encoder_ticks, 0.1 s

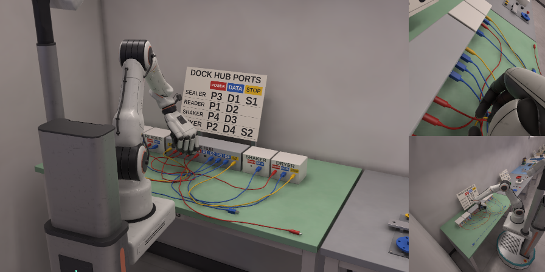R joints -15 24 102 -49 80 109, 585 48 74, 6 16 -99, -22 -96 -17, 6, tips 25 47 155, 25 86 156, 9 62 105, -14 57 94, -30 55 84. Torso joints 521. Base. Camera -1066 -736 831, 87 36 -35, 38 -93 -1
1876,2326,3211,1486,2963,3288,6,25,47,155,25,86,156,9,62,105,-14,57,94,-30,55,84,521,0,0,2048

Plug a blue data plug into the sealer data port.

1830,2291,3250,1477,2965,3267,5,24,48,155,25,86,156,9,62,105,-14,58,93,-30,56,84,521,0,0,2048
